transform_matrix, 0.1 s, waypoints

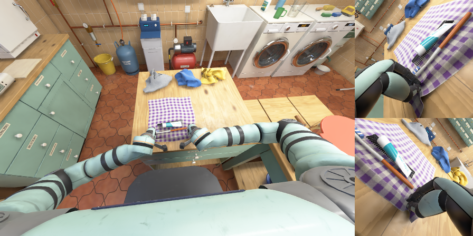R 348 -108 834, 1 0 -100, 100 0 1, 0, tips 14 41 102, 19 45 105, 6 45 105. L 350 88 832, 3 0 -100, -100 0 -3, 0, tips 14 -40 100, 18 -48 105, 4 -43 102. Base. Head -6 54. Camera 94 -8 1425, 53 -6 -85, -10 -100 1
right matrix: -0.001 1.000 0.007 0.348 1.000 0.001 0.002 -0.108 0.002 0.007 -1.000 0.834; gripper: 0.000; thumb: 0.014 0.041 0.102; index: 0.019 0.045 0.105; middle: 0.006 0.045 0.105
left matrix: 0.000 -0.999 0.032 0.350 -1.000 0.000 -0.001 0.088 0.001 -0.032 -0.999 0.832; gripper: 0.000; thumb: 0.014 -0.040 0.100; index: 0.018 -0.048 0.105; middle: 0.004 -0.043 0.102
base: 0.000 0.000 0.000
head: -0.100 0.949

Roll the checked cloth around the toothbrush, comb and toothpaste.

right matrix: -0.002 1.000 0.005 0.353 1.000 0.002 0.003 -0.107 0.003 0.005 -1.000 0.839; thumb: 0.018 0.067 0.084; index: 0.015 0.022 0.092; middle: 0.004 0.033 0.098
left matrix: 0.001 -1.000 0.018 0.353 -1.000 -0.001 0.002 0.088 -0.002 -0.018 -1.000 0.839; thumb: 0.017 -0.064 0.086; index: 0.016 -0.027 0.094; middle: 0.004 -0.037 0.099
head: -0.098 0.944
